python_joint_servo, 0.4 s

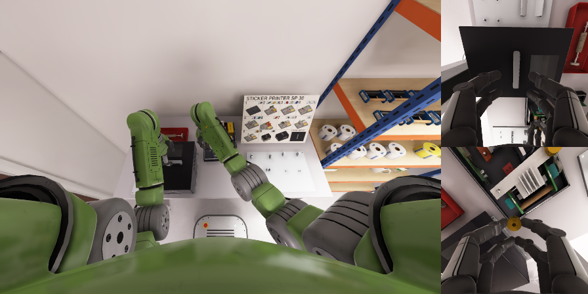R joints -33 11 43 52 130 135 -76, 496 70 148, 0 0 -100, -52 -86 0, 19, tips 19 -18 146, 18 17 146, -18 6 145, -18 -5 146. L joints 10 -38 82 71 116 152 -73, 409 253 197, 0 0 -100, 100 0 0, 46, tips 18 31 147, 18 -31 147, -18 -31 146, -18 31 147. Torso joints 847. Base. Head 0 60. Camera 100 2 827, 50 0 -87, 0 -100 0
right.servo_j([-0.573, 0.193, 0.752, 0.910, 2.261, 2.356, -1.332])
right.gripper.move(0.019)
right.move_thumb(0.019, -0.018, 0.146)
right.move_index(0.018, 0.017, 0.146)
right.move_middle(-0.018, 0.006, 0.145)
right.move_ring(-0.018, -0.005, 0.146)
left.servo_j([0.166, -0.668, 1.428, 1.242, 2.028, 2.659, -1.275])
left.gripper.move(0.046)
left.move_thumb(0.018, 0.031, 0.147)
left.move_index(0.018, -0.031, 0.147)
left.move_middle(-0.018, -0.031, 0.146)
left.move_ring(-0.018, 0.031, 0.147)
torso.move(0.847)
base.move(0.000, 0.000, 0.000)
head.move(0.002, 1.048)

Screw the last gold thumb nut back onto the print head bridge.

right.servo_j([-0.538, 0.263, 0.734, 0.829, 2.304, 2.297, -1.560])
right.gripper.move(0.005)
right.move_thumb(0.019, -0.010, 0.143)
right.move_index(0.018, 0.005, 0.142)
right.move_middle(-0.018, -0.004, 0.141)
right.move_ring(-0.018, 0.005, 0.141)
left.move_thumb(0.018, 0.030, 0.147)
left.move_index(0.018, -0.031, 0.146)
left.move_middle(-0.018, -0.032, 0.146)
left.move_ring(-0.018, 0.032, 0.147)
